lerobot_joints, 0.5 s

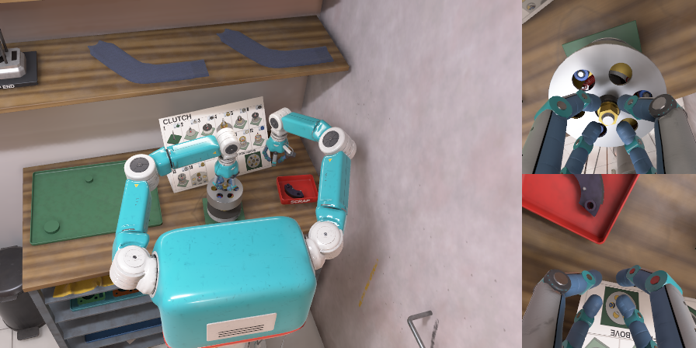R joints 105 47 -118 69 125 -66 -41, 576 -269 127, 0 1 -100, 34 94 1, 24, tips 0 -19 123, 19 0 123, 0 19 123, -19 0 123. L joints 96 15 -68 76 -88 95 17, 435 -51 185, 0 0 -100, 44 -90 0, 27, tips 0 20 123, 20 0 123, 0 -20 123, -20 0 123. Torso joints 417. Base. Camera -672 176 1555, 63 -20 -75, -21 -97 9
{"right_j1.pos": 105.0, "right_j2.pos": 46.6, "right_j3.pos": -117.8, "right_j4.pos": 68.8, "right_j5.pos": 125.0, "right_j6.pos": -65.6, "right_j7.pos": -40.9, "right_grip.pos": 19, "right_thumb_x.pos": 0.0, "right_thumb_y.pos": -18.6, "right_thumb_z.pos": 123.0, "right_index_x.pos": 18.6, "right_index_y.pos": 0.0, "right_index_z.pos": 122.9, "right_middle_x.pos": 0.0, "right_middle_y.pos": 19.2, "right_middle_z.pos": 123.3, "right_ring_x.pos": -18.8, "right_ring_y.pos": 0.0, "right_ring_z.pos": 123.0, "left_j1.pos": 95.7, "left_j2.pos": 15.0, "left_j3.pos": -68.3, "left_j4.pos": 76.3, "left_j5.pos": -88.4, "left_j6.pos": 95.0, "left_j7.pos": 16.5, "left_grip.pos": 22, "left_thumb_x.pos": 0.0, "left_thumb_y.pos": 20.4, "left_thumb_z.pos": 122.8, "left_index_x.pos": 20.0, "left_index_y.pos": 0.0, "left_index_z.pos": 123.2, "left_middle_x.pos": 0.0, "left_middle_y.pos": -20.3, "left_middle_z.pos": 123.0, "left_ring_x.pos": -19.9, "left_ring_y.pos": 0.0, "left_ring_z.pos": 123.0, "t1.pos": 417.2, "forward.pos": 0.0, "left.pos": 0.0, "turn_left.pos": 0.0}

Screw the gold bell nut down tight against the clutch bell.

{"right_j1.pos": 105.4, "right_j2.pos": 46.8, "right_j3.pos": -117.8, "right_j4.pos": 68.9, "right_j5.pos": 125.1, "right_j6.pos": -65.9, "right_j7.pos": -40.9, "right_grip.pos": 20, "right_thumb_x.pos": 0.0, "right_thumb_y.pos": -18.5, "right_thumb_z.pos": 122.9, "right_index_x.pos": 17.9, "right_index_y.pos": 0.0, "right_index_z.pos": 122.9, "right_middle_x.pos": 0.0, "right_middle_y.pos": 18.9, "right_middle_z.pos": 123.2, "right_ring_x.pos": -18.7, "right_ring_y.pos": 0.0, "right_ring_z.pos": 123.0, "left_j1.pos": 95.9, "left_j2.pos": 15.0, "left_j3.pos": -67.9, "left_j4.pos": 76.0, "left_j5.pos": -88.1, "left_j6.pos": 95.5, "left_j7.pos": 82.8, "left_grip.pos": 22, "left_thumb_x.pos": 0.0, "left_thumb_y.pos": 20.9, "left_thumb_z.pos": 123.4, "left_index_x.pos": 20.2, "left_index_y.pos": 0.0, "left_index_z.pos": 123.3, "left_middle_x.pos": 0.0, "left_middle_y.pos": -21.0, "left_middle_z.pos": 123.2, "left_ring_x.pos": -20.1, "left_ring_y.pos": 0.0, "left_ring_z.pos": 123.0, "t1.pos": 413.9, "forward.pos": -0.1, "left.pos": 0.0, "turn_left.pos": 0.0}
